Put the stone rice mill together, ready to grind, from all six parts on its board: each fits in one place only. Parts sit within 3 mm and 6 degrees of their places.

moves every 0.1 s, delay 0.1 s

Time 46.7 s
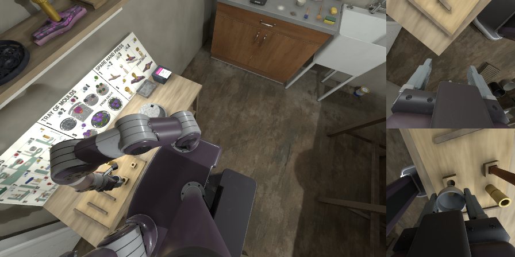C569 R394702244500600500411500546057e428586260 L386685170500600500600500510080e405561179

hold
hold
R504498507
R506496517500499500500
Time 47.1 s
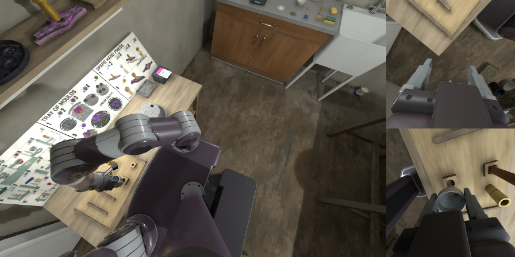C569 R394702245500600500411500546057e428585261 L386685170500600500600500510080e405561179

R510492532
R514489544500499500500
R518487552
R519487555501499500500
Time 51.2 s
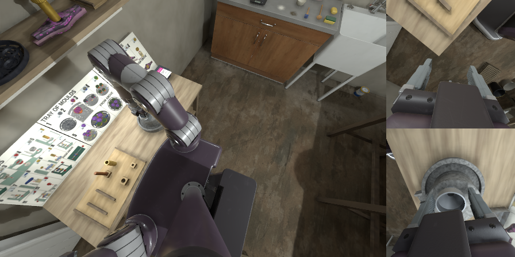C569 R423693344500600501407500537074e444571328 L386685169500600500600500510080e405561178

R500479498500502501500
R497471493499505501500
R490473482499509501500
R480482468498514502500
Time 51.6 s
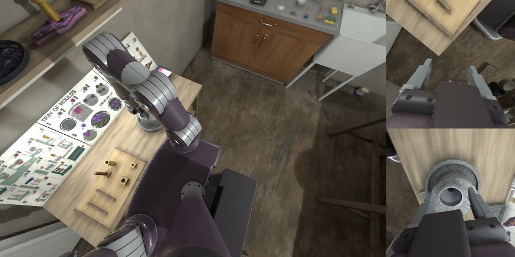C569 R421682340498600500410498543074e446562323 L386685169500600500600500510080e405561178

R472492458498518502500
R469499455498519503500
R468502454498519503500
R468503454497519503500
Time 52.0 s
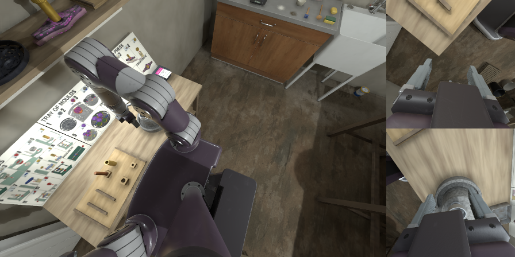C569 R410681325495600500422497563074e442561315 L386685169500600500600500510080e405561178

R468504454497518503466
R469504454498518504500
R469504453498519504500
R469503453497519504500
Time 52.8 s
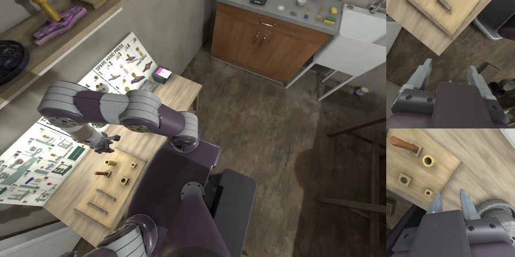C569 R382684284487599500470496595040e429570286 L386685169500600500600500510080e405561178

R471505453498519504500
R470505454497518504500
R472505456497518503500
R475506459498517503500
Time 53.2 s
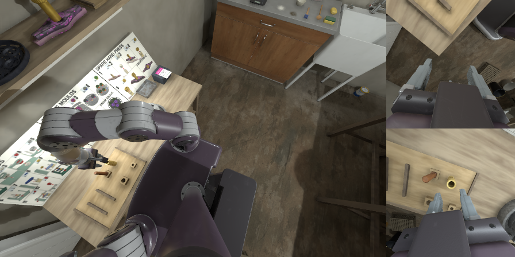C569 R370687265483599502496498600040e425578275 L386685170500600500600500510080e405561178

R480507467499514503500
R487509479499509503500
R493508489499505502500
hold
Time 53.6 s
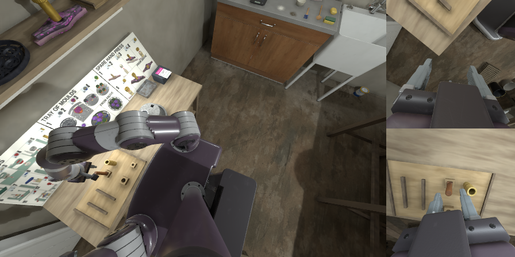C569 R364690255481598504511498599040e424586268 L386685170500600500600500510080e405561179

R500500499499501501500
hold
hold
R502505500
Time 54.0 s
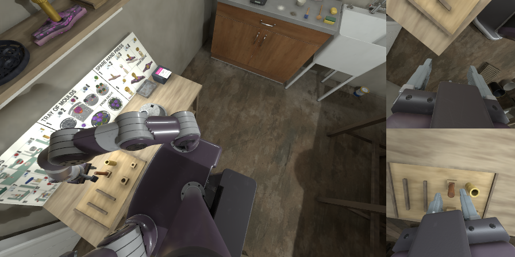C569 R363690255480598503512499599040e424586268 L386685170500600500600500510080e405561178

R502511500
R501518500
R501522500499500501500
R501524501
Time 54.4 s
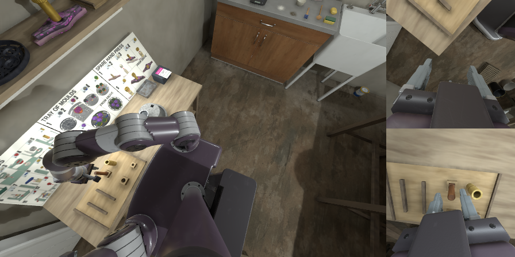C569 R363696255480598503512499599040e423590268 L386685170500600500600500510080e405561178

R501522501
R501516501
R501509500
R501504500
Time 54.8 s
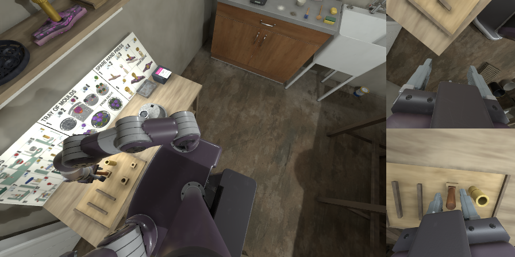C569 R363705255480598502512500599040e421598267 L386685170500600500600500510080e405561178

hold
hold
R502499501500500500460
hold
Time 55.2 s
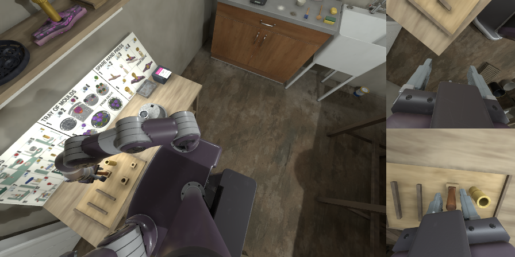C569 R363705255480598502512500599039e421599267 L386685170500600500600500510080e405561178

hold
R501498500
hold
R501493500
R501488500
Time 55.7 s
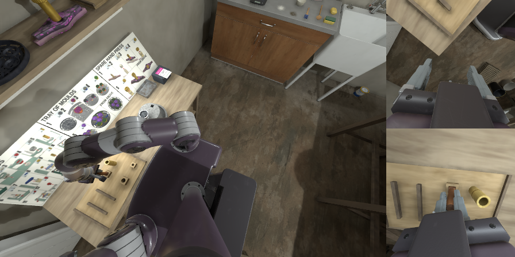C569 R363705255480598502512500599017e421598267 L386685170500600500600500510080e405561178

R501478501
R502473501
R501474500
R501481500
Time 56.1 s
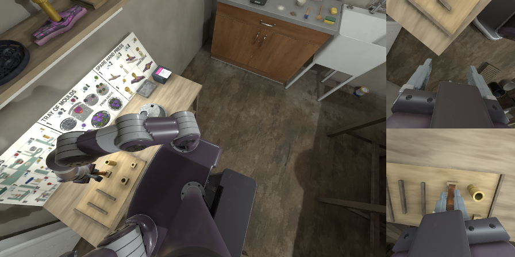C569 R363696255480598502512500599017e422592268 L386685170500600500600500510080e405561178

R501490500
hold
hold
hold
R502491501
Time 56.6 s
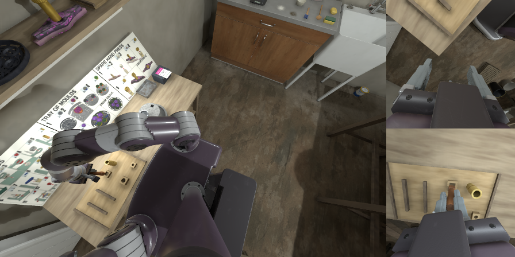C569 R363693254480598502512500599017e423589268 L386685170500600500600500510080e405561178

R504482504
R509471514
R515465524
R521466534500499499500
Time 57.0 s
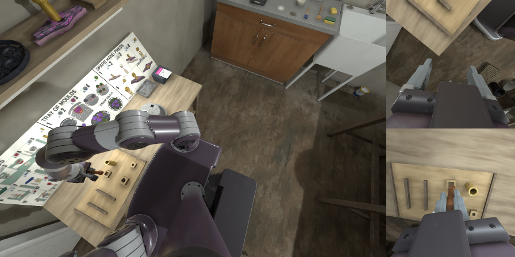C569 R365684258479598502512500599017e427577272 L386685170500600500600500510080e406561179

R525472541
R528478544
R529481545
R529485546501499499500
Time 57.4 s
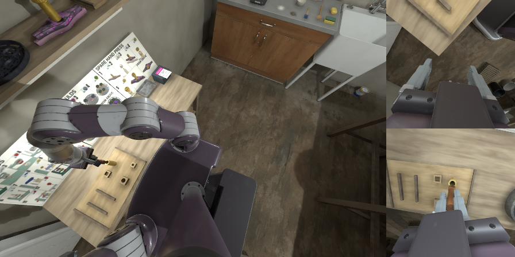C569 R375673274479598501511501599017e433563282 L386685170500600500600500510080e405561178

R529489547
R530491548
R530490549
R530490549500499499500
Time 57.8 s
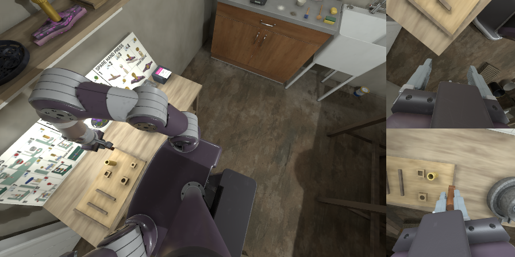C569 R385669291479598502510500599017e438557290 L386685169500600500600500510080e405561178

R530490548
R530490548
R530489547
R530489548
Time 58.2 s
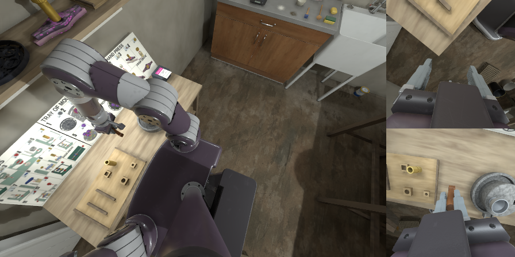C569 R398665313480598501509501600017e449550304 L386685169500600500600500510080e405561178

R530490549501499499500
R530492549
R530493549
R530496549
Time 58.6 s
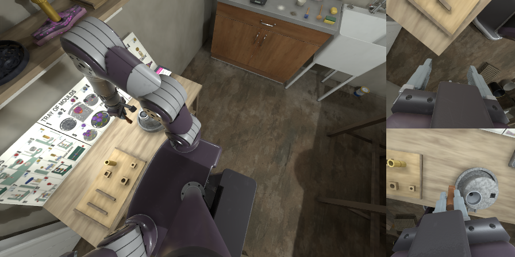C569 R409661333480598501508501600017e457548313 L386685169500600500600500510080e405561178

R530499549
R531503549501499500500
R530507548
R528514543
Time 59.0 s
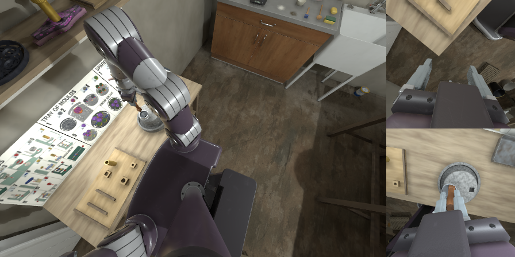C569 R421661353480598501507501600017e463550324 L386685169500600500600500510080e405561178

R524521536
R516525523
R509524512e495516519 Le501500500
R504520504
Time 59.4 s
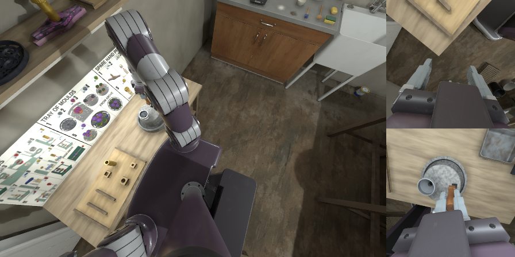C569 R428668365480598501507501600017e464556332 L386685169500600500600500510080e405561178

R503514501
R502508500500499500500
R501502500
R501499500500500500500
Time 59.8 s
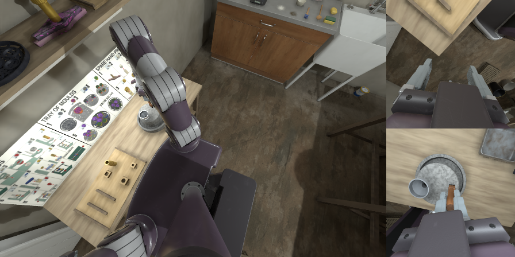C569 R429675367480598501506500600017e463560336 L386685169500600500600500510080e405562178

hold
hold
R501503499500499501500
R501507498500498501500
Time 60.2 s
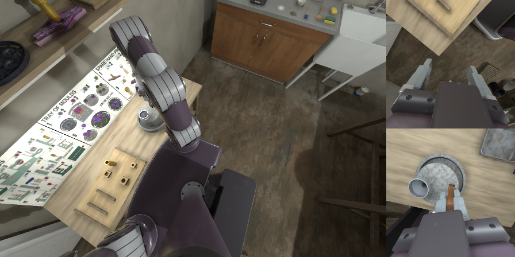C569 R429675367480598501506500600017e462561336 L386685169500600500600500510080e405562178

R501509499
R501511499
R501515500
R501519500
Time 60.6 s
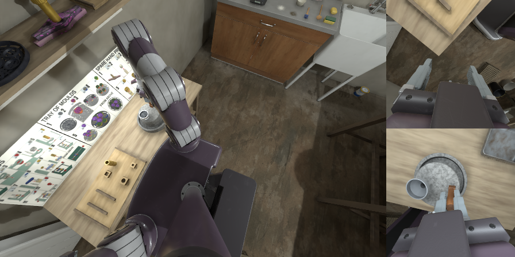C569 R429679366480598501505500600017e462563337 L386685169500600500600500510080e405562178

R501516500500500501500
R501508500
hold
hold
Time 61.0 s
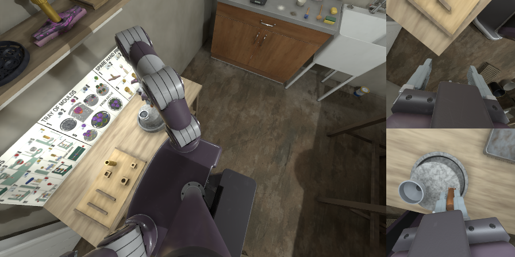C569 R429685367479598501504500600017e461568339 L386685169500600500600500510080e405562178

hold
R501501499500500500517
hold
R501500500
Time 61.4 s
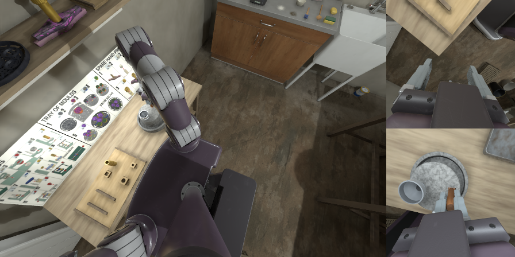C569 R429686366479598501504500600031e461568339 L386685169500600500600500510080e405562178

hold
R501497500
R501491500
R500481499500500500518
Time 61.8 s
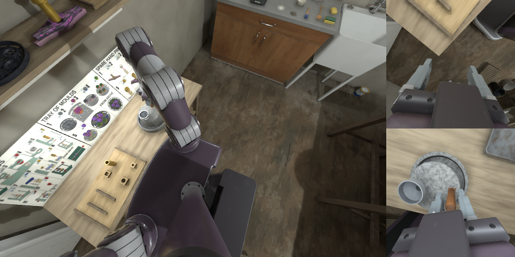C569 R429685366479598501504500600034e461567338 L386685169500600500600500510080e405562178

R500467499
R499457495500501499500
R492464484500502498500
R484478471499502498500
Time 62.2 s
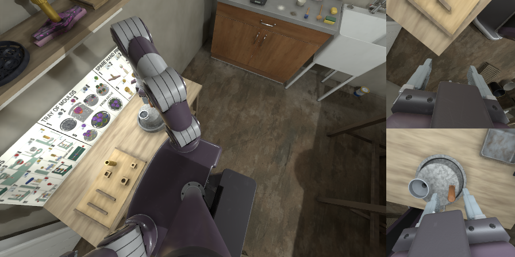C569 R429671365479598502506499600052e463556332 L386685169500600500600500510080e405562178

R476494460499503497500
R472504455499503497500 L500499500
R471512452499503497500
R472515452499503498500
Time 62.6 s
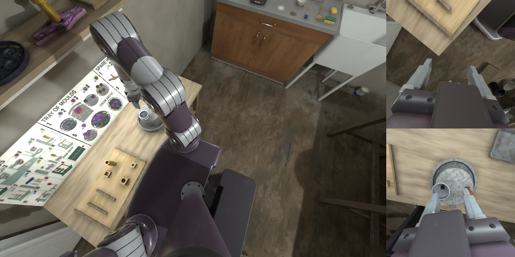C569 R418670349484599502510500600052e454554322 L386685169500600500600500510080e405561178

R473517453499503498500
R473517453498503498500
R472516454498503498500
R472515455499503498500
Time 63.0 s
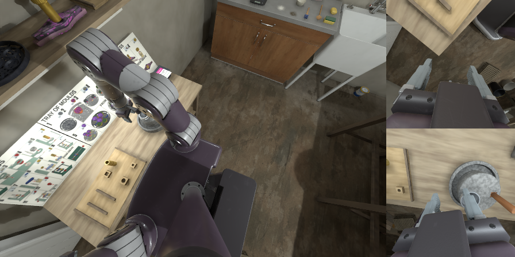C569 R408676331488599502514500599052e445558315 L386685169500600500600500510080e405561178

R473516454499504498500
R473516453499504498500
R472516453499503498500
R471516453499503498500
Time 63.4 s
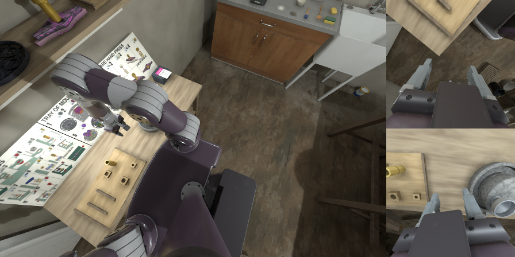C569 R397683312492600502519500598052e434565304 L386685169500600500600500510080e405561178

R471516453498503498500
R471516453498503499500
R470516453499503499500
R471517454499503498500
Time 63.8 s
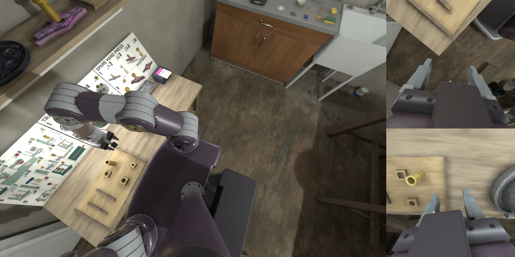C569 R383691290496600501524500597052e424578288 L386685169500600500600500510080e406561178

R474517457498503498500
R478516462498503499500
R485514473499502499500
R492512485
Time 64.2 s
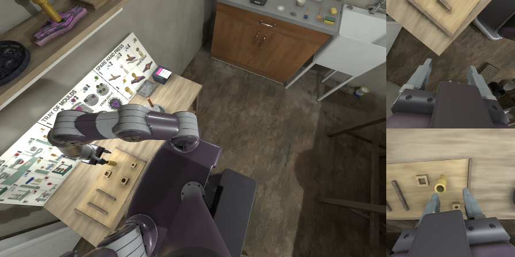C569 R373698273500600501528499596052e420591279 L386685170500600500600500510080e406561179

R497507494499501501500
hold
hold
hold
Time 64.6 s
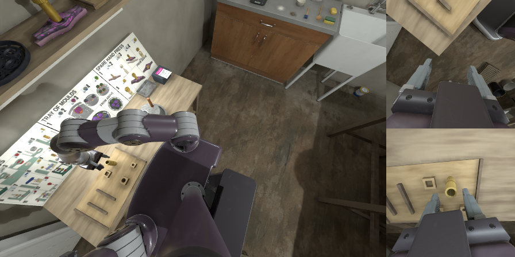C569 R371700271500600500529500596052e419593278 L386685170500600500600500510080e406561178

R502507500
R502516499
R502524500
R501526501
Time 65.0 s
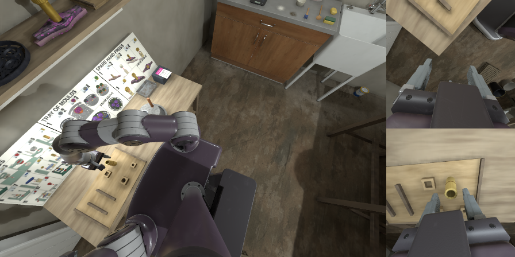C569 R371705270500600500530500596052e418598278 L386685170500600500600500510080e406561178

R501521501
R501513500
R501505500
hold
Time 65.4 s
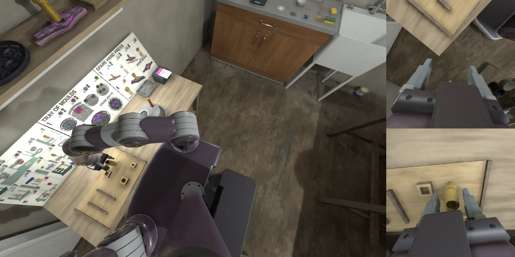C569 R371713270500600500530500596052e418604278 L386685169500600500600500510080e406561178

hold
R501499501500500500460
R501499501500500500460
R501499501500500500462
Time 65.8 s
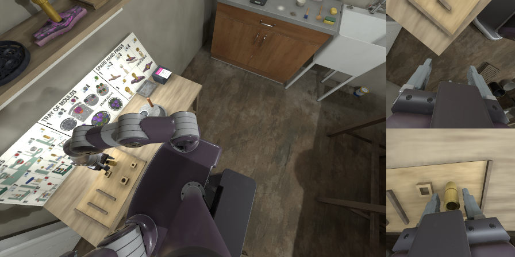C569 R371713270500600500529500596038e418604278 L386685170500600500600500510080e406561178

hold
R502496500
R502491500
R502483500
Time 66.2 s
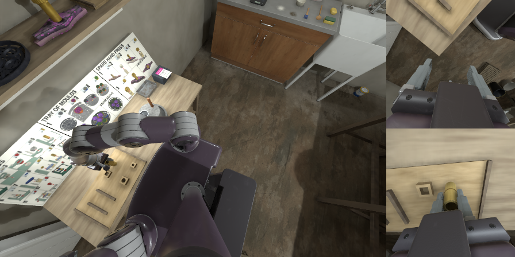C569 R371712270500600500530500596029e418604278 L386685170500600500600500510080e406561178

R502475500
R502473500
R502477501
R502485501
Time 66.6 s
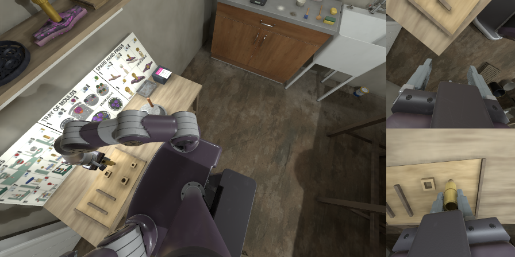C569 R371702270500600500529500596029e419594278 L386685170500600500600500510080e406561178

hold
hold
hold
R505496507
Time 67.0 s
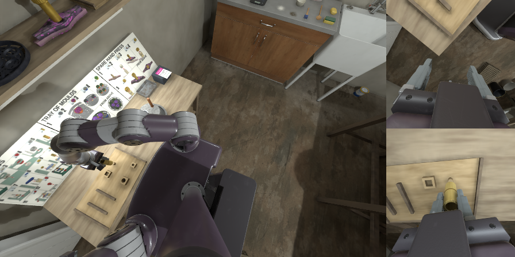C569 R371701270500600500529500596029e419593278 L386685170500600500600500510080e406561178

R510492515500499500500
R517484526
R523480535
R526478541500499499500
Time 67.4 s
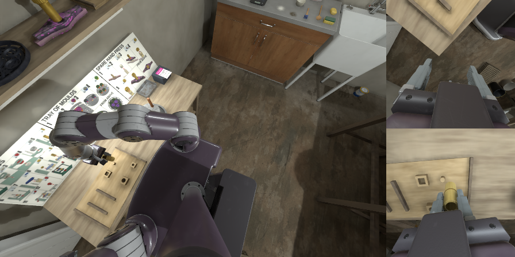C569 R376696278499600500529500596029e421587282 L386685170500600500600500510080e406561179

R527478543
R527478543501499499500
R528477543
R529477542500499499500
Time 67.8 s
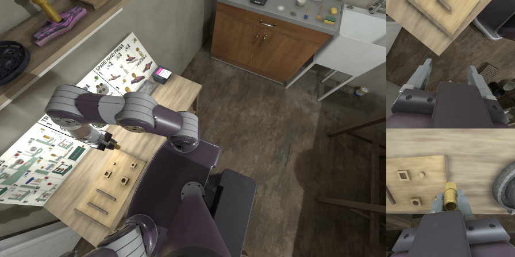C569 R386688295500600500527500596029e426575292 L386685169500600500600500510080e406561178

R530477542500498499500
R529478543
R528478544
R528478545501499499500
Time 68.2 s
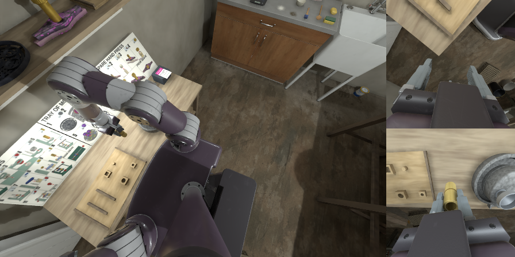C569 R399677315500600499526501597029e436562306 L386685169500600500600500510080e405561178

R528477545
R528477544501499500500
R528477543501499500500
R528477544501499499500
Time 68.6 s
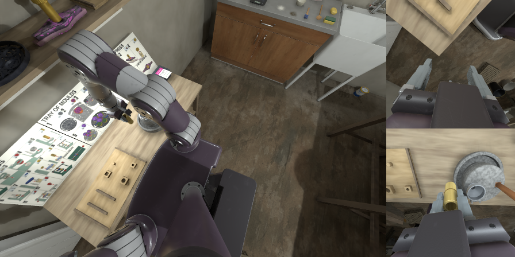C569 R410668333499600500524500597029e447554315 L386685169500600500600500510080e405561178

R527476545500498499500
R527477544
R527478544501499499500
R528481544501499499500
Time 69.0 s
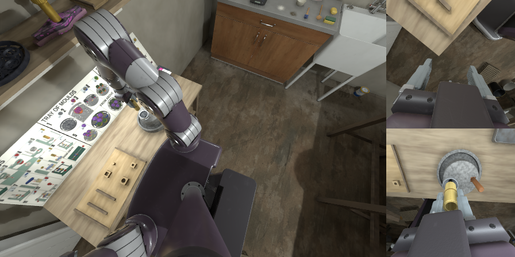C569 R421659352499600499522501598029e457550322 L386685169500600500600500510080e405561178

R527485543
R522494534
R516503523501499499500
R508509512
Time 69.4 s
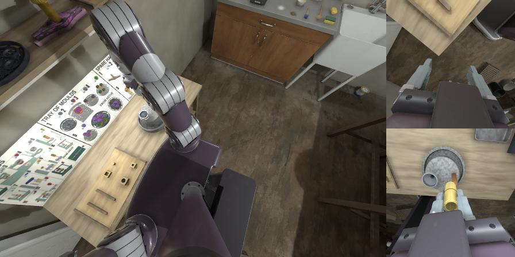C569 R429656366500600500521500598029e461550328 L386685169500600500600500510080e405561178

R503510504
R501506500
hold
hold
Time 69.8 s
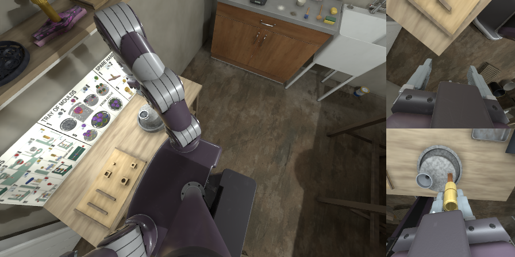C569 R430659367500600500521500598029e461551330 L386685169500600500600500510080e405561178

R501499500
R501500500
R501505500500500501500
R502509500
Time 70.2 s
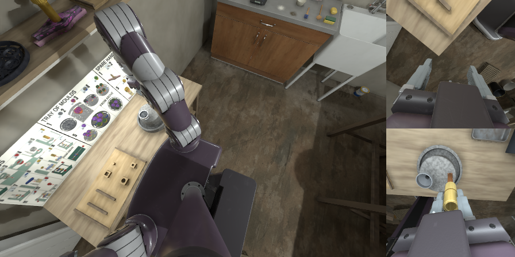C569 R430660367500600500521500598029e461552330 L386685169500600500600500510080e405561178

R502510500
R502510500
R502513500
R502518501
